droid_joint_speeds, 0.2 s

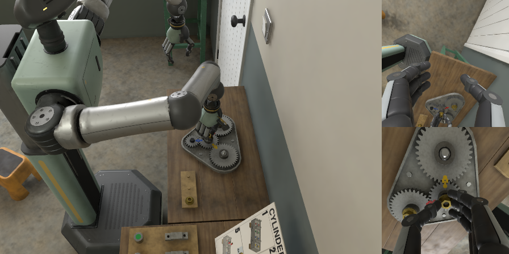R joints 101 4 -114 86 -71 14 -48, 515 5 65, -3 -5 -100, -77 -64 5, 16, tips 0 -16 145, 23 13 146, 0 18 147, -23 13 146. L joints 136 66 -127 129 -84 17 -13, 400 339 192, 0 0 -100, 95 31 0, 60, tips 0 40 145, 23 -38 147, 0 -38 147, -23 -38 147. Torso joints 701. Base. Camera 432 -778 1093, 1 62 -78, 100 -2 -1

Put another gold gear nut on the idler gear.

[-0.03, 0.05, 0.03, -0.03, 0.01, 0.05, 1.65, 0.99, 0.000, 0.000, 0.000, 0.000, 0.000, 0.000, 0.000, 0.000, 0.000, 0.000, 0.006, 0.002, 0.00, 0.00, 0.00, 0.00, 0.00, 0.00, 0.00, 0.53, 0.000, 0.000, 0.000, 0.000, 0.000, 0.000, 0.000, 0.000, 0.000, 0.000, 0.000, 0.000, 0.002, 0.000, 0.000, 0.00]
